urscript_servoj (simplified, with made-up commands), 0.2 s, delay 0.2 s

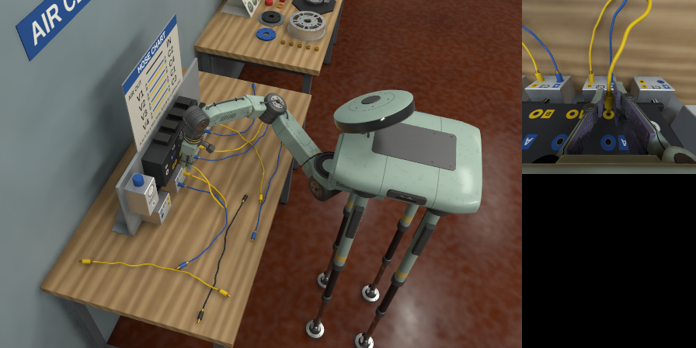R joints 38 112 -69 90 103 -103 56, 750 97 184, 20 0 -98, -1 100 0, 15. Torso joints 578. Base. Camera 216 1169 1528, 15 -63 -76, -96 -28 4
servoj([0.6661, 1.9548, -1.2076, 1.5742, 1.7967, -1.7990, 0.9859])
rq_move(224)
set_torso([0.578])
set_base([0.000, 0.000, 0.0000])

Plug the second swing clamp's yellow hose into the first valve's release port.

servoj([0.6434, 1.9637, -1.2362, 1.5221, 1.7890, -1.7851, 0.9504])
rq_move(255)
